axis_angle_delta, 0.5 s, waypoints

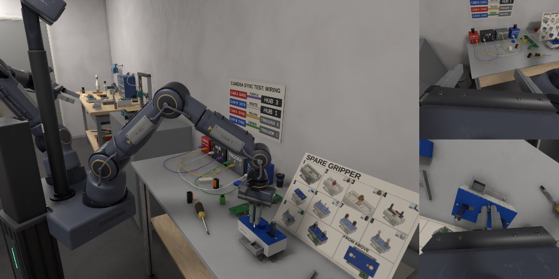R 260 -674 978, 0 1 -100, -9 100 1, 7. L 250 340 1284, 69 -58 -43, -66 -75 -5, 110. Base. Camera -452 -1004 1497, 77 56 -30, 59 -81 0

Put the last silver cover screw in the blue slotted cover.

right position: -0.2 0.1 -0.4; rotation: -0.93 -0.26 0.27 0.1; gripper: 0.0
left position: 0.0 0.0 0.0
base: 0.0 0.0 0.0
